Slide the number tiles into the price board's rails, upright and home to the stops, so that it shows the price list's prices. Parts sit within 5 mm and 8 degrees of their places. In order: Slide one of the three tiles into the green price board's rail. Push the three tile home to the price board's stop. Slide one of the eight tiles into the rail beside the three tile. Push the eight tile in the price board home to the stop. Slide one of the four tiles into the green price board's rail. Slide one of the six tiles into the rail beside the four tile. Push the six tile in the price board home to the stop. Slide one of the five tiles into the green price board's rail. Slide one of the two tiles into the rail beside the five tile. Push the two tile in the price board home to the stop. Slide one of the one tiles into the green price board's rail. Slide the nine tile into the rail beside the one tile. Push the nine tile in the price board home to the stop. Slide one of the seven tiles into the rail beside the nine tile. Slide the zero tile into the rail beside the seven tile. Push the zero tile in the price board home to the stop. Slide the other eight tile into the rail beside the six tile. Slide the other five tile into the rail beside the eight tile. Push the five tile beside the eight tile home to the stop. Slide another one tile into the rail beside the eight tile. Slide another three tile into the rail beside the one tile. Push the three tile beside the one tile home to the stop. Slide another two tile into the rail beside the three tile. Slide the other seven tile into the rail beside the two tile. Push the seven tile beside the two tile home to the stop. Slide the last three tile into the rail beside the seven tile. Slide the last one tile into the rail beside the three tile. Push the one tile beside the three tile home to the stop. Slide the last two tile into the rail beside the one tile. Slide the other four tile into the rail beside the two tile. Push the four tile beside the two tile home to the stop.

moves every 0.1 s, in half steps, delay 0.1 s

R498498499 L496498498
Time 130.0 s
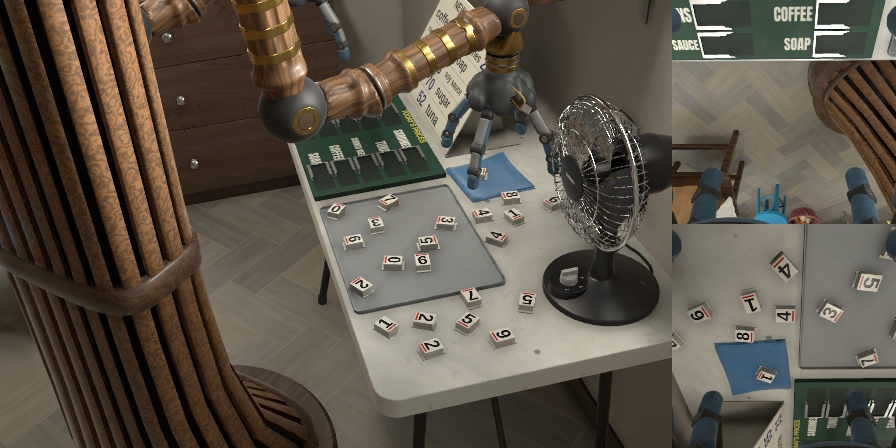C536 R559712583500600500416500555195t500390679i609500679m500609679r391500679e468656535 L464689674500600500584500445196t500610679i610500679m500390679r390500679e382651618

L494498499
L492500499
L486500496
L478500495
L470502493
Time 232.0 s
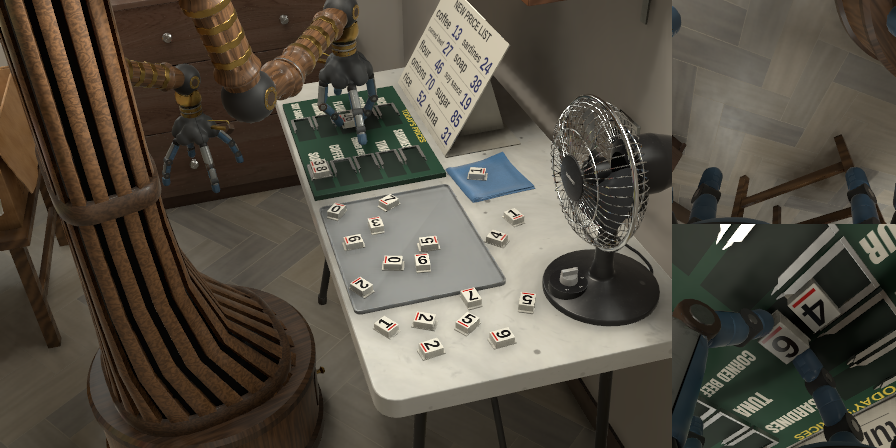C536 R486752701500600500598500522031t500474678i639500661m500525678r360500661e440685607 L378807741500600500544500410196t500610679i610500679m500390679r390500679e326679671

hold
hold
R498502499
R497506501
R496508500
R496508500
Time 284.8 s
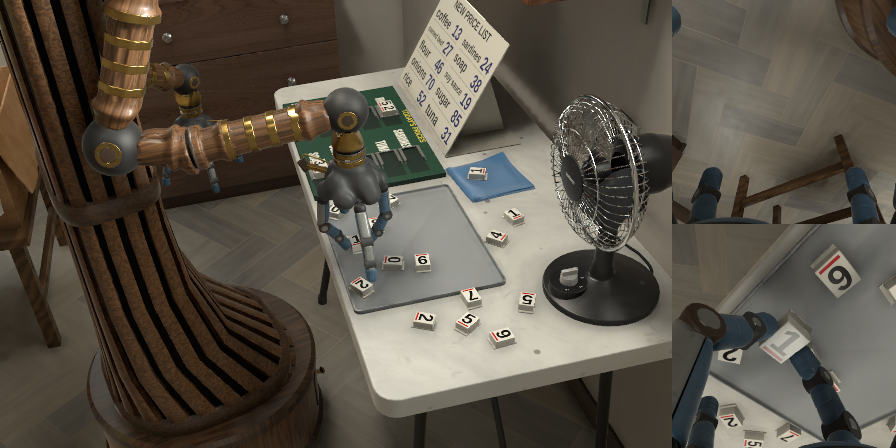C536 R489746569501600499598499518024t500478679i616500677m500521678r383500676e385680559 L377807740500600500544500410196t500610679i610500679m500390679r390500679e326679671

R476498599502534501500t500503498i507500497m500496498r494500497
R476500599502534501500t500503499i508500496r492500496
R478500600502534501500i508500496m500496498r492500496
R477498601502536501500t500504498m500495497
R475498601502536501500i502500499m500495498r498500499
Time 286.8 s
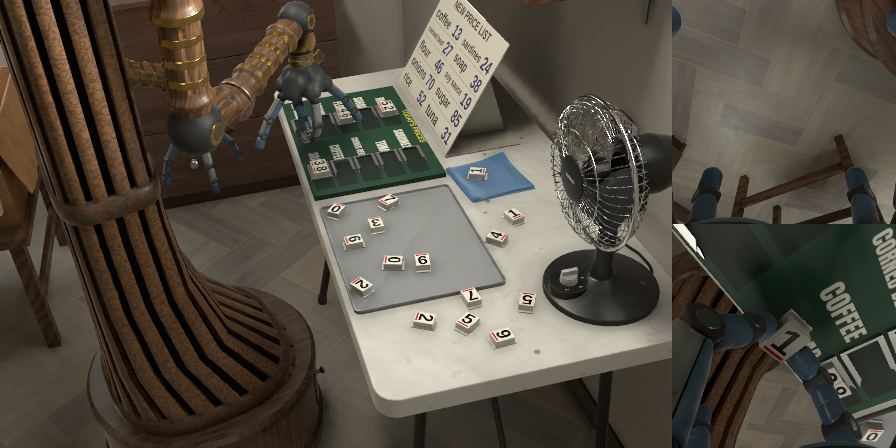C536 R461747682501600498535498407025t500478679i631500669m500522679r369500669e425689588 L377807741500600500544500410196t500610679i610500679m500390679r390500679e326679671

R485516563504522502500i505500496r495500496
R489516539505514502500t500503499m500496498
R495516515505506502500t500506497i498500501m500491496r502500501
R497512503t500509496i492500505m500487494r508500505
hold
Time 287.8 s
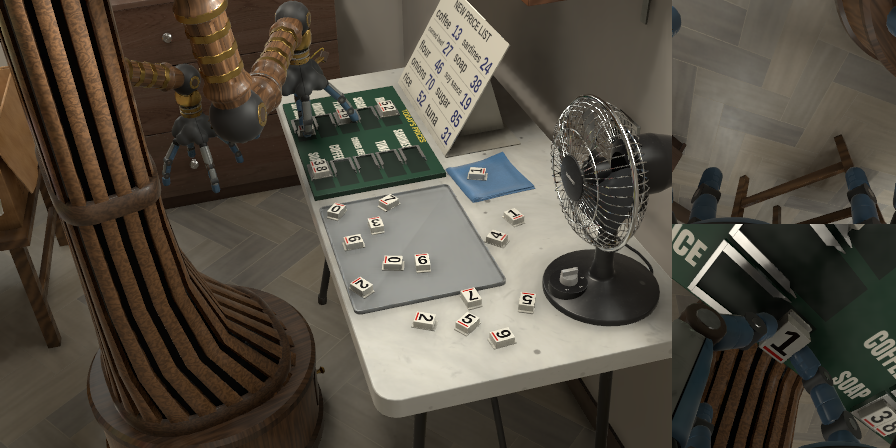C536 R458752694500600500521500402023t500478678i623500674m500521678r377500674e436688593 L378807741500600500544500410196t500610679i610500679m500390679r390500679e326679671

R500498496i502500499r498500499
Ri505500498r495500498
Rt500503498i505500497m500496498r495500497
Rt500502499i506500496m500497499r494500496
Ri507500495m500498499r493500495
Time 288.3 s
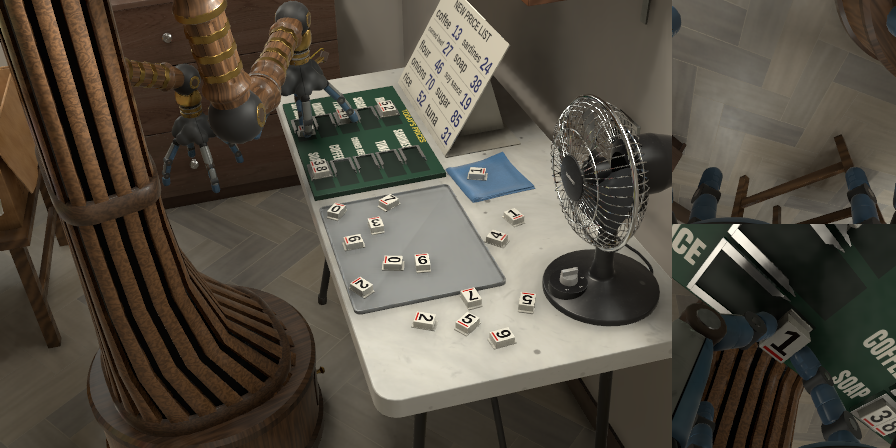C536 R458752694500600500521500402024t500478679i625500672m500522679r375500672e435688593 L377807741500600500544500410196t500610679i610500679m500390679r390500679e326679671

Ri506500495r494500495
Rt500502499i507500494r492500494
Ri508500493r491500493
Ri509500493r492500493
Ri506500495
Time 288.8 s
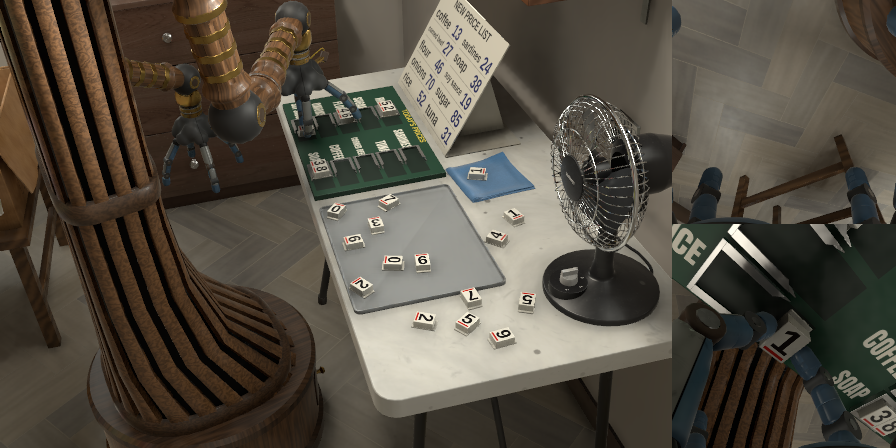C536 R458752694500600500521500402025t500478679i634500665m500522679r365500665e435688593 L378807741500600500544500410196t500610679i610500679m500390679r390500679e326679671

hold
hold
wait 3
R498500499
R500502500
R499504502
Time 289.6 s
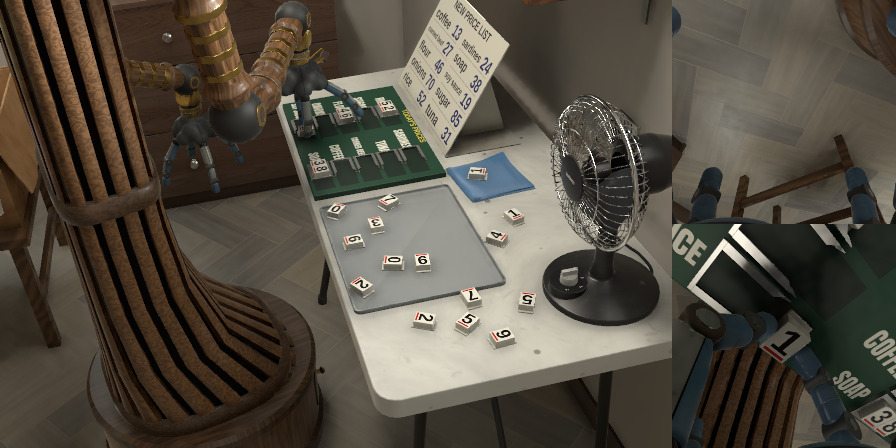C536 R458753694500600500521500402025t500478679i640500661m500522679r361500661e436688593 L377807741500600500544500410196t500610679i610500679m500390679r390500679e326679671

R497506501
R498506499
R499504497
hold
hold
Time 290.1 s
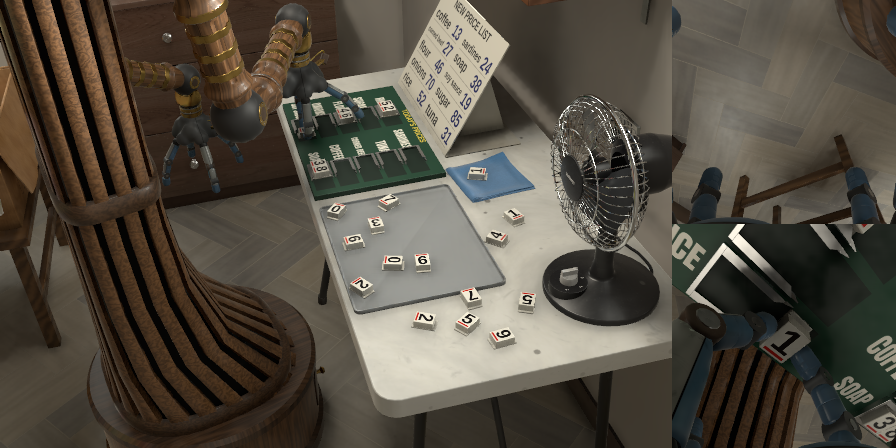C536 R458754695500600500521500402025t500478679i640500661m500522679r361500661e436688593 L377807741500600500544500410196t500610679i610500679m500390679r390500679e326679671

hold
Rt500501499m500499499
Rt500500501m500499500r500501500
Rt500499500m500501500r500501500
Rt500498500m500502500r500499500
Rt500497499m500503500r500499500
Rt500497500m500503500
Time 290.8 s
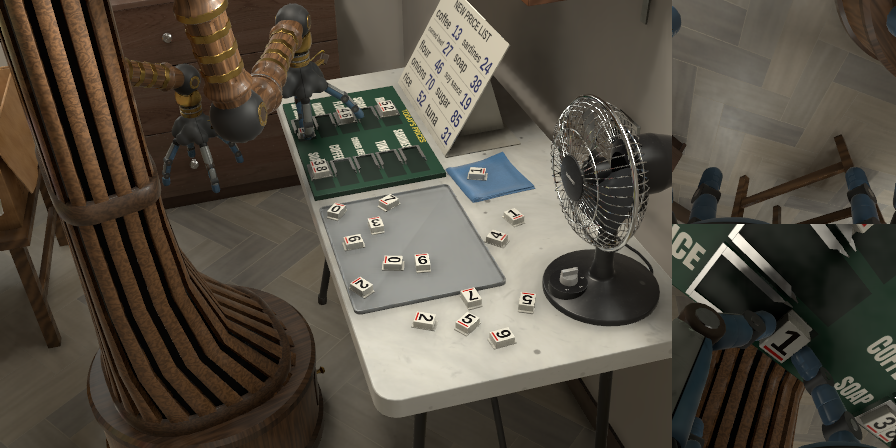C536 R458754695500600500521500402028t500476679i640500661m500524679r361500661e436688593 L377807741500600500544500410196t500610679i610500679m500390679r390500679e326679671

Rt500492500i503500499m500508500r497500499
Ri504500498r499500501
Rr496500498
Ri502500499r496500497
R499496497r496500498
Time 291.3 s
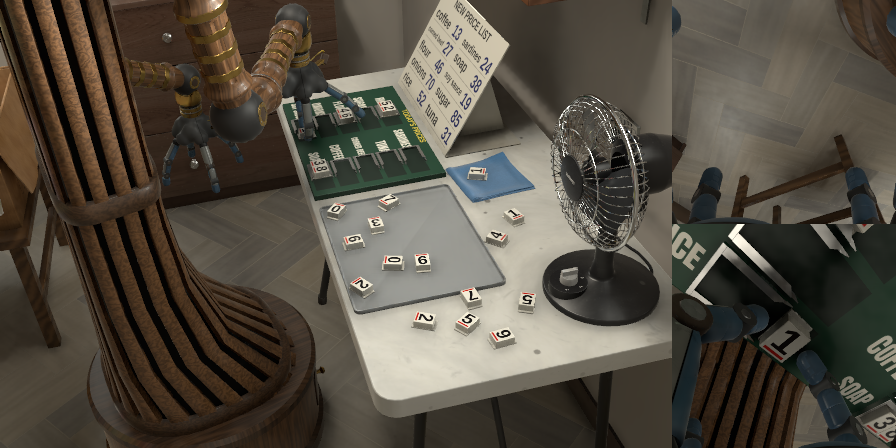C536 R458754695500600500521500402044t500468679i644500658m500532679r358500660e436688593 L378807741500600500544500410196t500610679i610500679m500390679r390500679e326679671

R499488497i502500499
R499478497r499500499
R498474499
R503474493
R511474476
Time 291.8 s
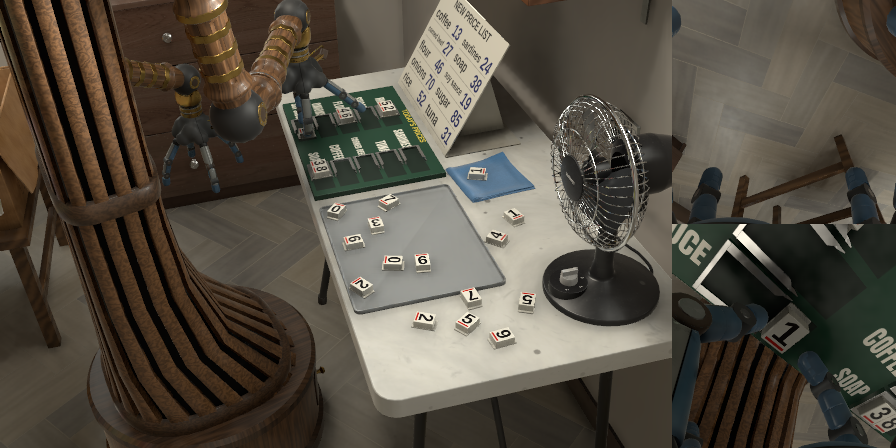C536 R458750695500600501521500402045t500468679i647500657m500532679r355500658e436688593 L377807741500600500544500410196t500610679i610500679m500390679r390500679e326679671

R518478455500502500500r499500500
R529480434
R536484418498502499500
R540488409498504499500
R542492405498504499500
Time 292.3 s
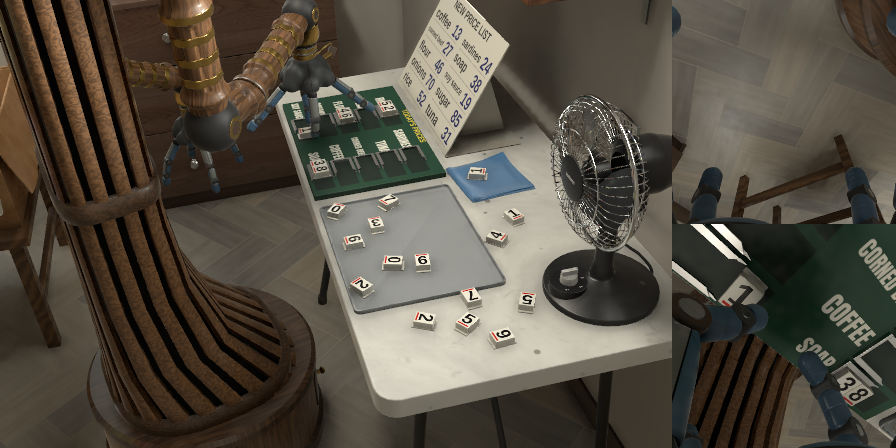C536 R465745681500600501520501402045t500468679i646500657m500532679r353500657e421689587 L377807740500600500544500410196t500610679i610500679m500390679r390500679e326679671

R542494405496504498500
R542496405496504498500
R541498402498504499500e458494481
R542498400498504499500
R544498401
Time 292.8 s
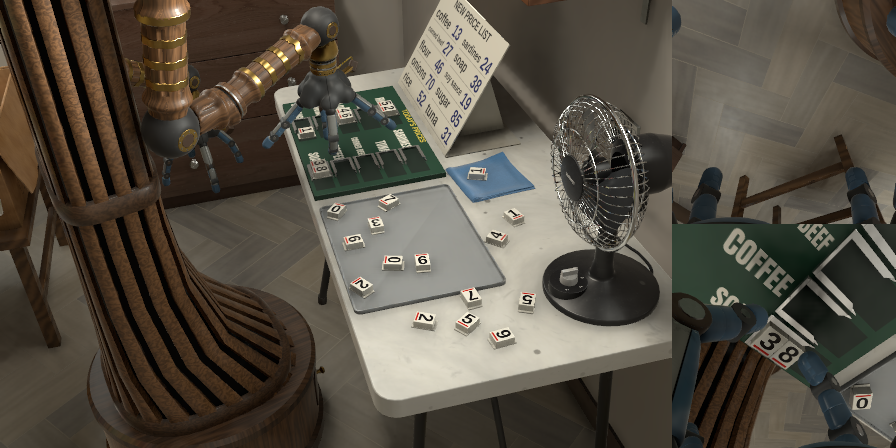C536 R477743653500600501516501401045t500468679i646500657m500532679r354500658e402687581 L377807741500600500544500410196t500610679i610500679m500390679r390500679e326679671

R546500402496504498500
R545502404e488498488
R544502406498504499500
R539504406e499500487
R539502406498504499500
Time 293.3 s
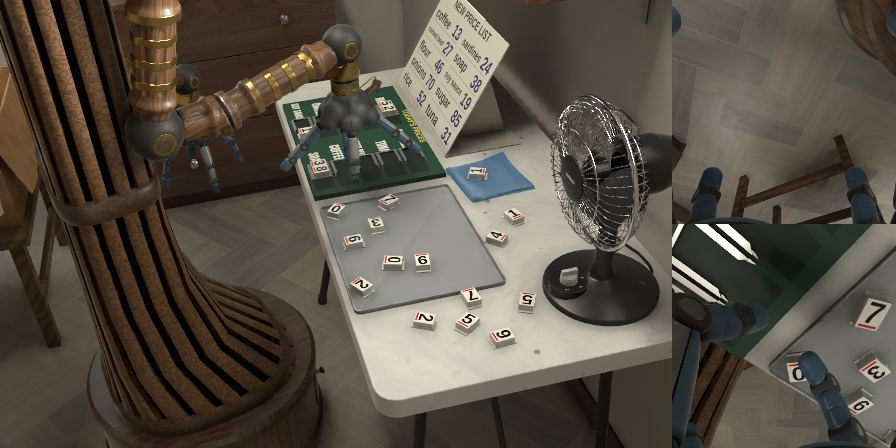C536 R488743629500600501513501401045t500468679i646500657m500532679r354500658e398686579 L377807740500600500544500410196t500610679i610500679m500390679r390500679e326679671

R544502406498504499500
R547504405498504499500
R547504405498504499500
R546506407498504499500
R545510408500504500500
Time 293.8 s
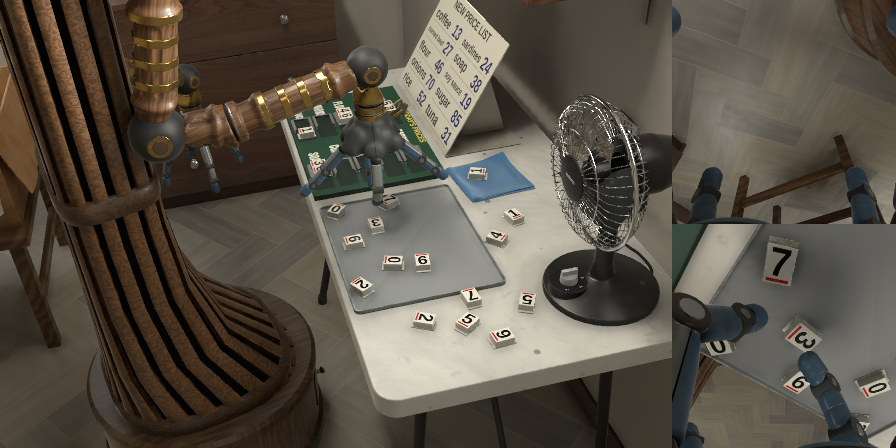C536 R502744600500600500510500400045t500468679i646500657m500532679r354500658e402687578 L377807740500600500544500410196t500610679i610500679m500390679r390500679e326679671

R547512409500504500500
R547510409498504499500
R545510408498504499500
R540512410498504499500
R536514420498504499500
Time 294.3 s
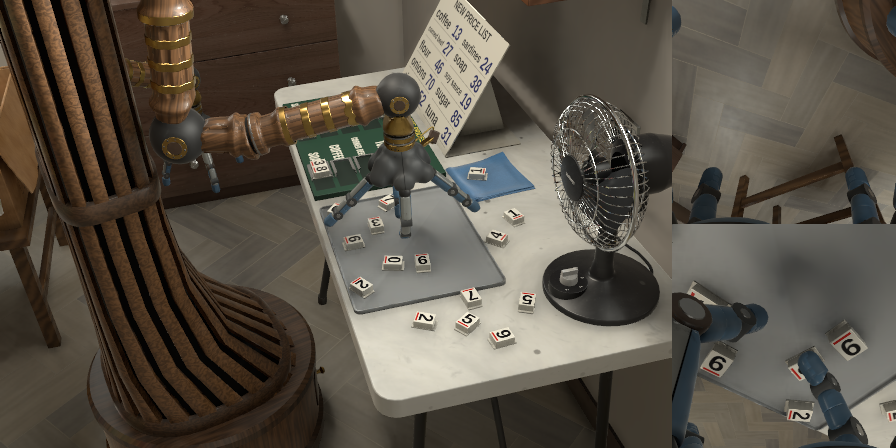C536 R513747577500600501507501400045t500468679i646500657m500532679r354500658e410689579 L378807740500600500544500410196t500610679i610500679m500390679r390500679e326679671

R531514435
R520514454498502499500
R511514476
R505510489
hold
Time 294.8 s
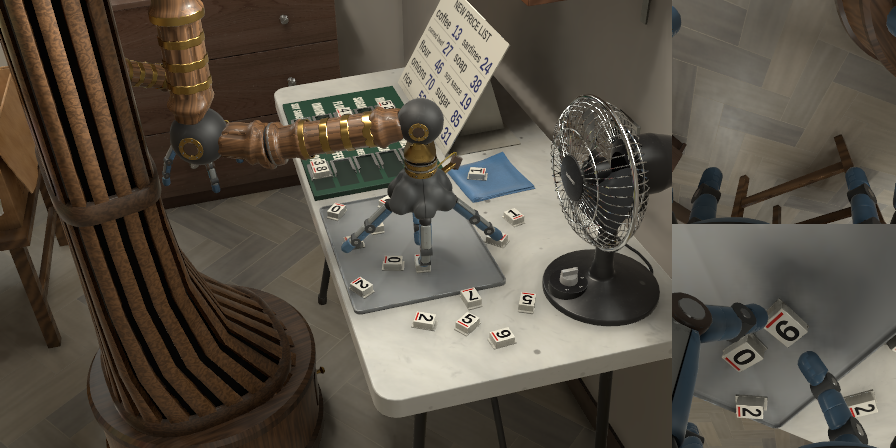C536 R521752562499600501504501400045t500468679i646500657m500532679r354500658e419689578 L378807740500600500544500410196t500610679i610500679m500390679r390500679e326679671

hold
hold
hold
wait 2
R497500501
hold
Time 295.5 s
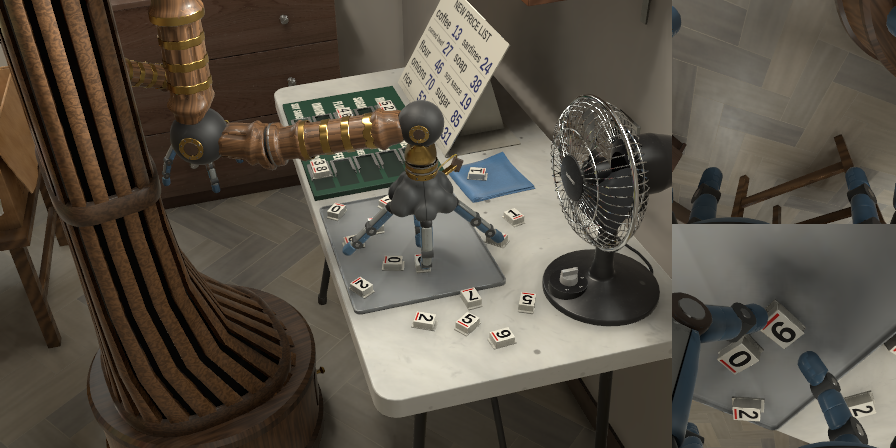C536 R521752562500600500504500400045t500468679i646500657m500532679r354500658e419689578 L378807740500600500544500410196t500610679i610500679m500390679r390500679e326679671

hold
hold
R498504499
R497508501
R497510501
R497512501
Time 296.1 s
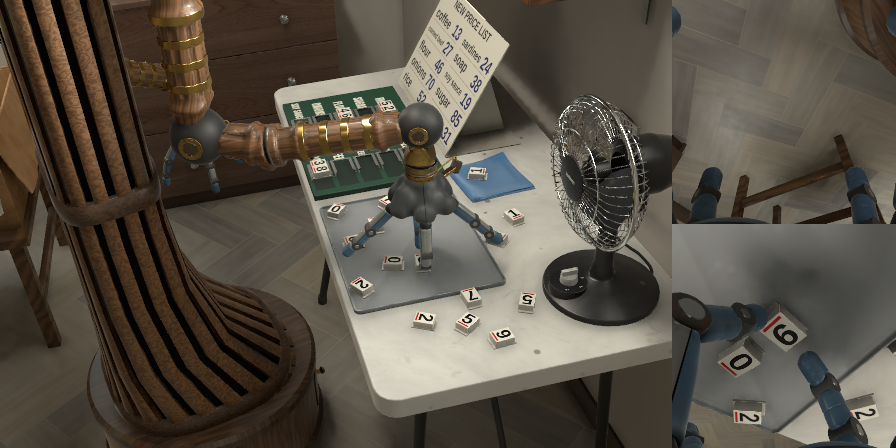C536 R521754562500600500504500400045t500468679i646500657m500532679r354500658e418689578 L378807740500600500544500410196t500610679i610500679m500390679r390500679e326679671

R497514501
R497512501
R497510501
R497510501
hold
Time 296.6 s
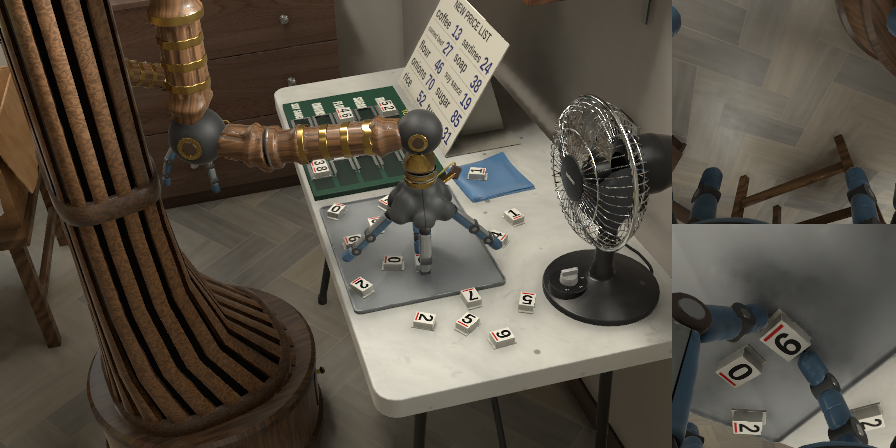C536 R520758562500600500504500400045t500468679i646500657m500532679r354500658e418689578 L378807740500600500544500410196t500610679i610500679m500390679r390500679e326679671

hold
hold
Rt500505500m500495500
hold
Rt500505500m500495500
Rt500503499m500495498
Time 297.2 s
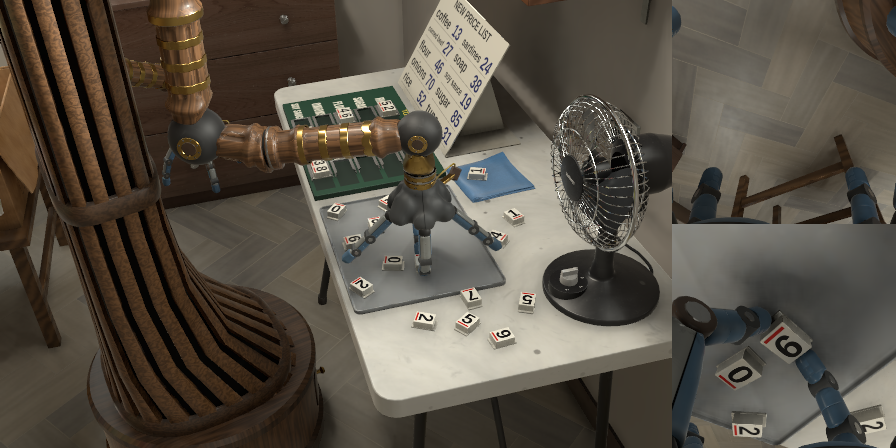C536 R520758562500600500504500400037t500472679i646500657m500529679r354500658e418689578 L378807740500600500544500410196t500610679i610500679m500390679r390500679e326679671

Rt500512494i497500503m500482491r503500503
Rt500503499i499500500m500495498r501500500
Rt500510495i497500503m500486493r503500502
Rt500518490i494500505m500475486r505500504
Rt500522488i492500506m500470482r508500506
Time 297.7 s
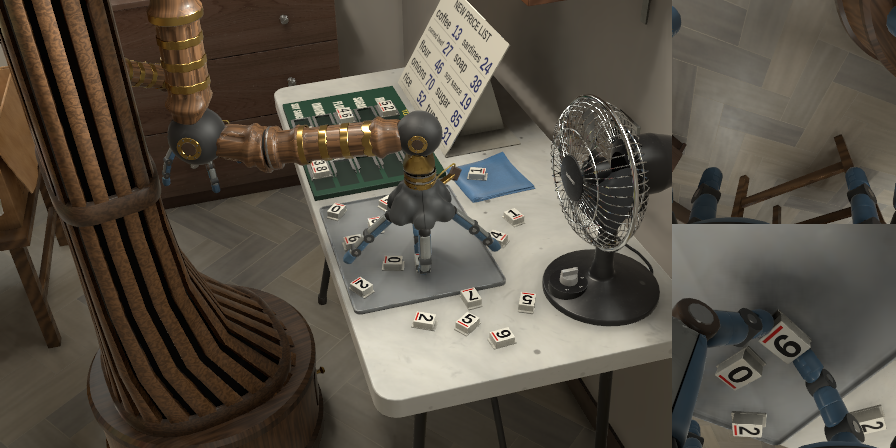C536 R520758562500600500504500400030t500475678i644500660m500525678r357500660e418689578 L378807740500600500544500410196t500610679i610500679m500390679r390500679e326679671

Rt500520489i491500508m500471483r508500506
R498496499i493500505r508500506
R498488499t500518489i496500503m500472483r508500505
R498480499t500518490i495500503m500472484r508500505
R498474499i495500503m500473484r508500505
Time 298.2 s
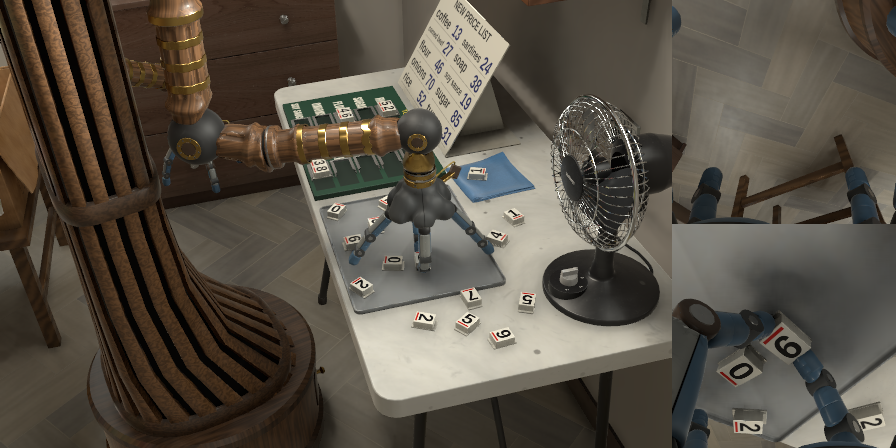C536 R520755562500600500504500400030t500476677i631500670m500525678r370500669e418689578 L378807740500600500544500410196t500610679i610500679m500390679r390500679e326679671

R495472507500496500500i497500502r508500505
R488474521500490500500i496500502r509500505
R480474541500482500500i496500502r509500504
R468476562500474500500i497500502r507500503
R461478574500470500500i496500502
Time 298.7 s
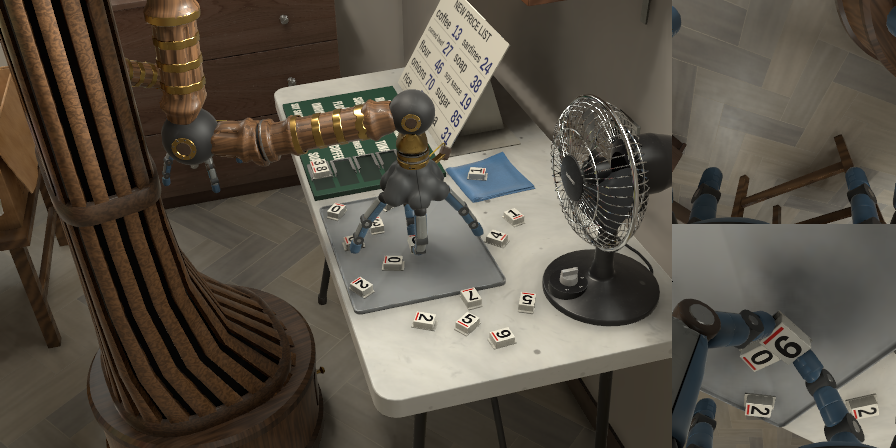C536 R517749569500600500515500401030t500476677i624500673m500525678r381500675e415689578 L378807740500600500544500410196t500610679i610500679m500390679r390500679e326679671

R455484583500468500500
R457486588500466500500t500517490i499500500r501500501
R459488589502464501500i498500501
R459490589501464503500
R459494589501464503500t500518490i497500501
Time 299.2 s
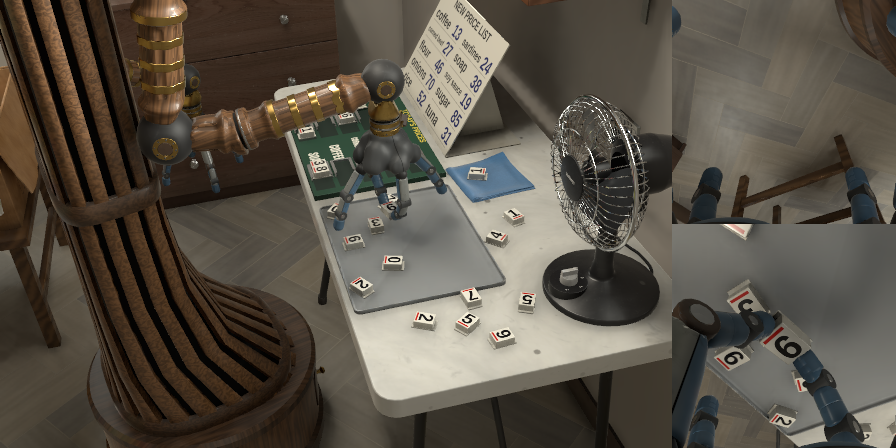C536 R504744595500600499549499413030t500476677i621500675m500525678r384500677e403687576 L377807740500600500544500410196t500610679i610500679m500390679r390500679e326679671

R457494588502464501500
R457494588502466501500
R459494589502466501500i497500501m500472484
R459494589502464501500
R457496588500464500500
